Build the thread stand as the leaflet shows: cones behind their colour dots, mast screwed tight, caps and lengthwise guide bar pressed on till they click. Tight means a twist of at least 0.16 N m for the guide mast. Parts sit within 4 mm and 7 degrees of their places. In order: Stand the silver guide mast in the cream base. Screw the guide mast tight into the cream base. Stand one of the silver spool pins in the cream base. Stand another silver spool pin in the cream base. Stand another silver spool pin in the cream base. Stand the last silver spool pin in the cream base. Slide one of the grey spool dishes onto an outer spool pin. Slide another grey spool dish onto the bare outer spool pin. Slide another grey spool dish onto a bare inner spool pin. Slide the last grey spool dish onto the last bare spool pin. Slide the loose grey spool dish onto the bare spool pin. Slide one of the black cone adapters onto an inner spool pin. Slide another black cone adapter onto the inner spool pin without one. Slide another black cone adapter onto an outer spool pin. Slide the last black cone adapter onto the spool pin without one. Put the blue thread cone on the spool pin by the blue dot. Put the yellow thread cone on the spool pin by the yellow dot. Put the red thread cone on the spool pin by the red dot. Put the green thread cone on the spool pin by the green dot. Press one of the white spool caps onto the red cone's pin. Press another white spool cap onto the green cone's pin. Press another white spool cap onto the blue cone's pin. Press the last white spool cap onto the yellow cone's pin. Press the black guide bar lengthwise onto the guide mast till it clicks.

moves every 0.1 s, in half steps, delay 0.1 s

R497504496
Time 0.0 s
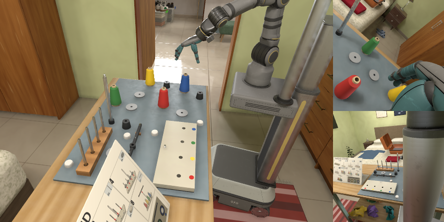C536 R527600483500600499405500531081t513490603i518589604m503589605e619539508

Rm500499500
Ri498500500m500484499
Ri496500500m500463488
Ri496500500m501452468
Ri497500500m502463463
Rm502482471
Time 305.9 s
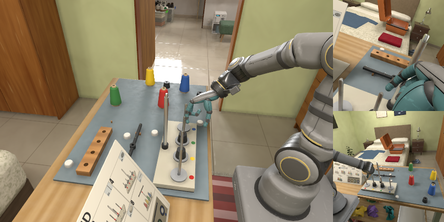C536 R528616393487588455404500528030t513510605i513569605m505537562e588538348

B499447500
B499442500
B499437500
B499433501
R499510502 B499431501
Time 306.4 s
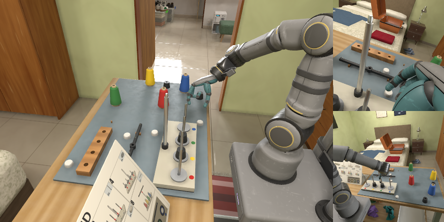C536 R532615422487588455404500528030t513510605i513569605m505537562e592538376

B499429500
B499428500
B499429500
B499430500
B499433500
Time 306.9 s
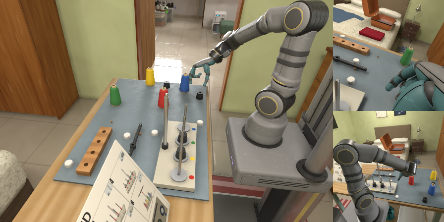C536 R537614460487588455404500528030t513510605i513569605m505537562e597538414

B499436500
B499440500
B499445500
B499451501
B499458501
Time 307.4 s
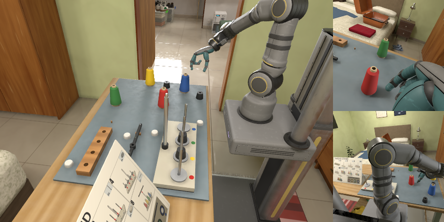C536 R542614493487588455404500528030t513510605i513569605m505537562e602538447

B499465500
B499473500
B500481500
B500490500
hold
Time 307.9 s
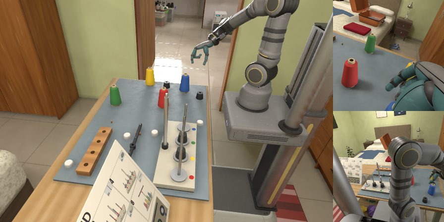C536 R544614510487588454404500528030t513510605i513569605m505537562e604538464

hold
hold
hold
R499514502500494500500
R502528501500488500500
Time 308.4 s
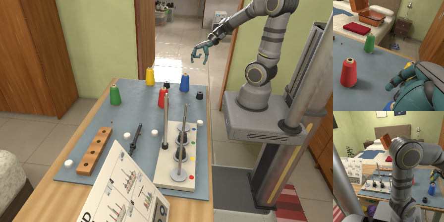C536 R544614511487588455404500528030t513510605i513569605m505537562e604538465

R504548500500478500500
R507570499500468500500
R509590500500458500500
R511606501500450500500
R512614499498446499500
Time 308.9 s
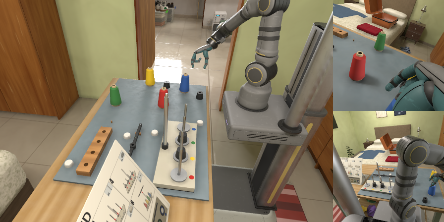C536 R545622511494588453401500512030t513510605i513569605m505537562e598539472

R512612499498446499500
R511602496498452499500
R508588497500460500500
R507568499500470500500
R505552498500478500500
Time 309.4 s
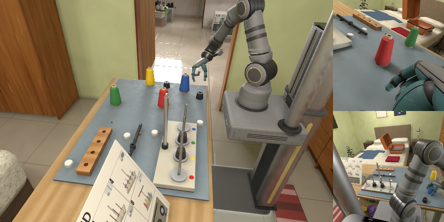C536 R548640510511588453402500478030t513510605i513569605m505537562e584547488

hold
hold
R500516500
hold
hold
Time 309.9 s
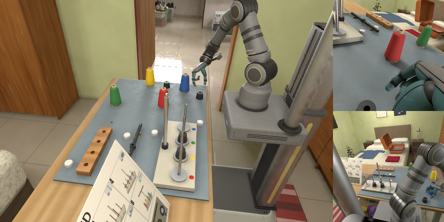C536 R549646510515588454405500469030t513510605i513569605m505537562e581550491

hold
R497516501
R497520501
hold
R500518500
R500514500
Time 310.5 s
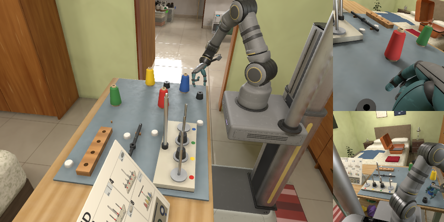C536 R549647510515588454405500469030t513510605i513569605m505537562e580550492

hold
hold
R503522490
R505534480
R506550474
R507560472t500503500i500497500
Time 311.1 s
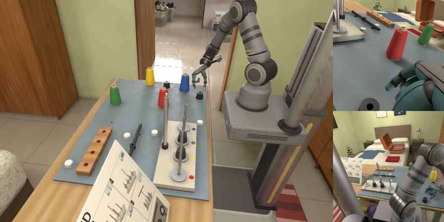C536 R550649508515588454405500469030t513510605i513569605m505537562e580551492

R503560479t500506500i500495500
R502554487
R500540496502500501500t500505500i500495500
Rt500504500i500495500
Rt500504500
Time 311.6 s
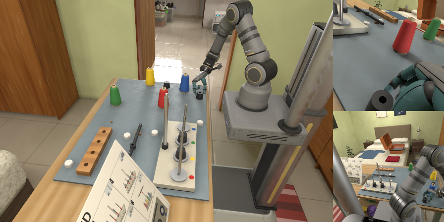C536 R550657505515588454405500469022t513516605i513563605m505537562e578553495

Rt500504500i500495500
Rt500505500i500495500
Rt500502500i500498500
Rt500506499i500495499m500500499
Rt500510497i501491497m500500497
Rt500511497i501490497
Rt500512497i501488497m500500497
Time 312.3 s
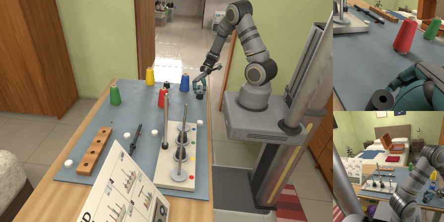C536 R550657505515588455405500469016t513519605i513559605m505537560e578554496

Rt501512498m500500497
hold
R498508499m500500497
R497496496500498500500
R494480490500496500500
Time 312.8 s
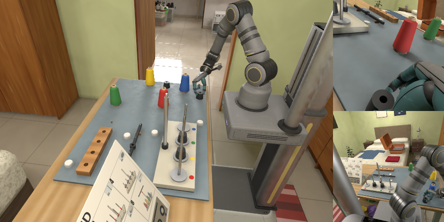C536 R550657505515588455405500469016t512520605i512559605m506537556e578554495

R484466470500492500500m500500498
R473454447500488500500
R458446417498484499500
R448440397498480499500m500501498
R440438382498478499500
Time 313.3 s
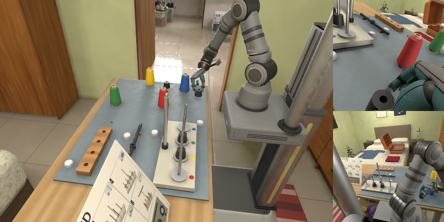C536 R546647496518588456407500463016t512520605i512559605m506537554e581548488

R435438373499476502500
R435438368499474502500
R434438366499474502500
R434438366498474499500
R433438367498476499500
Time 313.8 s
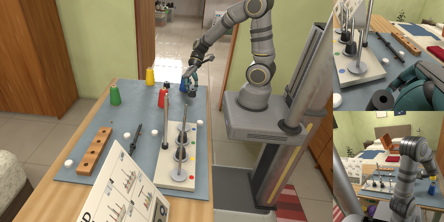C536 R533633471525588460415500447016t512520605i512559605m506538552e587541473

R434440370498476499500
R438444376497478501500
R446452391497480501500
R454460407499482502500
R465472430499486502500
